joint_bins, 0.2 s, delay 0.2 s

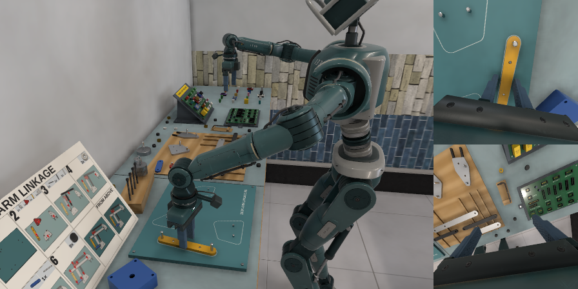R joints 88 43 -75 80 -94 103 -143, 538 -265 240, 0 0 -100, 0 -100 0, 110. L joints 90 80 -118 74 -82 63 -11, 386 588 37, 0 0 -100, 6 100 0, 32. Torso joints 430. Base. Camera 59 1230 652, 31 -85 -42, -94 -34 -1

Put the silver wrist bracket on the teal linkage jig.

128 128 128 128 128 128 128 255 131 133 133 137 124 136 97 192 128 128 128 128
